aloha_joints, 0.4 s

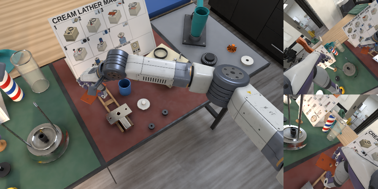R joints 75 17 -76 68 62 -57 25, 697 -5 119, -2 7 -100, 88 47 2, 28, tips 16 18 107, 16 77 108, 6 45 64, -10 42 58, -22 42 52. L joints 95 46 -56 101 70 -103 46, 564 234 408, 0 0 -100, -100 0 0, 96, tips 15 12 123, 21 -106 124, 4 -106 125, -13 -107 122, -28 -104 102. Torso joints 681. Camera 227 82 794, 45 -29 -84, -54 -84 0
[1.659, 0.812, -0.976, 1.765, 1.229, -1.798, 0.802, 1.00, 0.015, 0.012, 0.123, 0.021, -0.106, 0.124, 0.004, -0.106, 0.125, -0.013, -0.107, 0.122, -0.028, -0.104, 0.102, 1.306, 0.303, -1.320, 1.193, 1.076, -0.991, 0.430, 0.29, 0.016, 0.018, 0.107, 0.016, 0.077, 0.108, 0.006, 0.045, 0.064, -0.010, 0.042, 0.058, -0.022, 0.042, 0.052, 0.681]

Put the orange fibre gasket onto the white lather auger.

[1.662, 0.810, -0.975, 1.763, 1.230, -1.801, 0.801, 1.00, 0.015, 0.012, 0.123, 0.021, -0.106, 0.124, 0.004, -0.106, 0.125, -0.013, -0.107, 0.122, -0.028, -0.104, 0.102, 1.313, 0.445, -1.312, 1.307, 1.112, -1.009, 0.435, 0.13, 0.016, 0.022, 0.106, 0.017, 0.072, 0.107, 0.006, 0.044, 0.065, -0.010, 0.042, 0.058, -0.021, 0.042, 0.052, 0.680]
